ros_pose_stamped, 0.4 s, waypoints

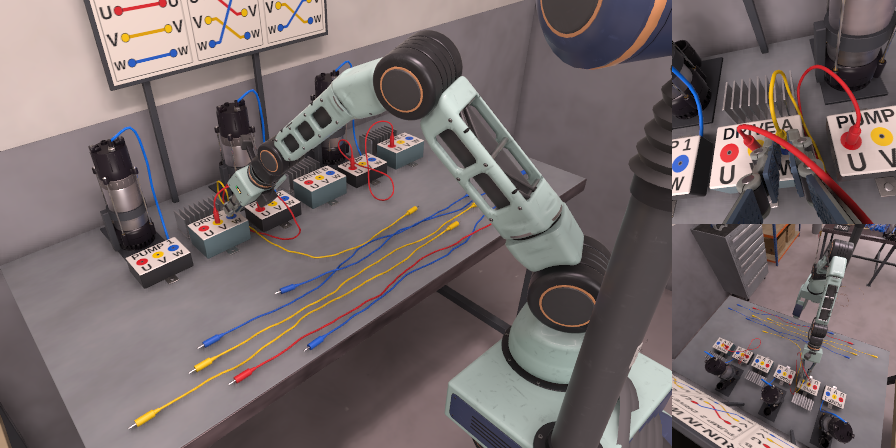R 730 162 89, 70 8 -71, 12 -99 1, 11. Base. Camera -204 596 715, 65 -51 -56, -63 -77 -4
pose: {position: {x: 0.7305, y: 0.1624, z: 0.0890}, orientation: {x: -0.923, y: -0.058, z: -0.379, w: 0.019}}
gripper: {position: 0.0106}
base: {forward: 0.0000, left: 0.0000, turn_left: 0.000}

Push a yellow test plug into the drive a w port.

pose: {position: {x: 0.7276, y: 0.1618, z: 0.0693}, orientation: {x: -0.928, y: -0.059, z: -0.369, w: 0.018}}
gripper: {position: 0.0001}
base: {forward: 0.0000, left: 0.0002, turn_left: 0.000}
